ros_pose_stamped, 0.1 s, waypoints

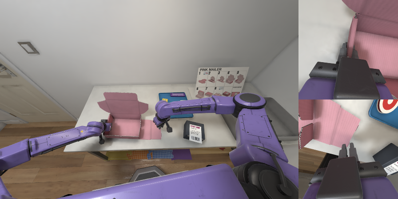R 401 -135 87, 0 0 -100, 38 -92 0, 12. L 499 229 25, 51 -9 -86, -21 -98 -2, 14. Base. Head -9 50. Camera 125 -14 727, 63 -10 -77, -16 -99 0
right_pose: {position: {x: 0.4014, y: -0.1354, z: 0.0873}, orientation: {x: -0.981, y: -0.196, z: -0.002, w: 0.002}}
right_gripper: {position: 0.0119}
left_pose: {position: {x: 0.4989, y: 0.2294, z: 0.0252}, orientation: {x: 0.958, y: -0.104, z: 0.268, w: 0.017}}
left_gripper: {position: 0.0137}
base: {forward: 0.0000, left: 0.0000, turn_left: 0.000}
head: {pan: -0.163, tilt: 0.881}

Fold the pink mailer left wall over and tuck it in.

right_pose: {position: {x: 0.3998, y: -0.1453, z: 0.0773}, orientation: {x: -0.996, y: -0.088, z: -0.002, w: 0.002}}
left_pose: {position: {x: 0.4996, y: 0.2322, z: 0.0203}, orientation: {x: 0.954, y: -0.110, z: 0.280, w: 0.012}}
left_gripper: {position: 0.0087}
